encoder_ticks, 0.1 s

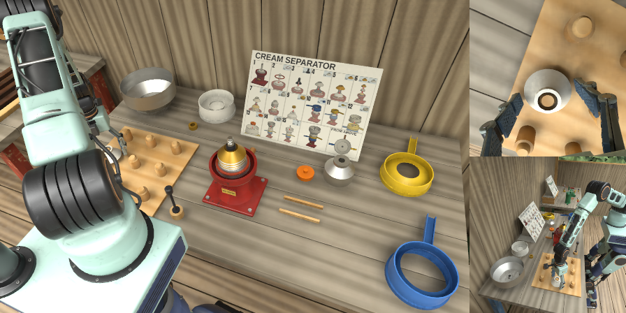R joints -46 63 3 86 -5 32 13, 395 407 26, 0 0 -100, 63 -78 0, 94. Torso joints 408. Base. Camera -133 -340 815, 61 30 -73, 37 -92 -7
1525,2760,2084,3026,1988,2408,2198,94,408,0,0,2048

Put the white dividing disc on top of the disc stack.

1525,2761,2084,3025,1988,2409,2198,72,408,0,0,2048
